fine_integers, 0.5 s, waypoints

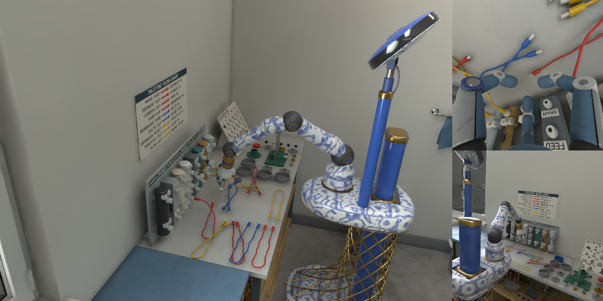R 621 130 132, 14 -15 -98, 87 50 5, 37, tips 0 -27 133, 22 13 132, -23 13 133. Base. Camera 150 1779 1158, 25 -87 -43, -96 -28 2
62087,12982,13244,14821,25434,-902,3656,0,-2664,13265,2250,1327,13202,-2271,1284,13283,0,0,0

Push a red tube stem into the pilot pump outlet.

61422,11527,13129,17355,24085,-1518,3672,0,-2674,13198,2279,1334,13216,-2210,1312,13239,6,5,2
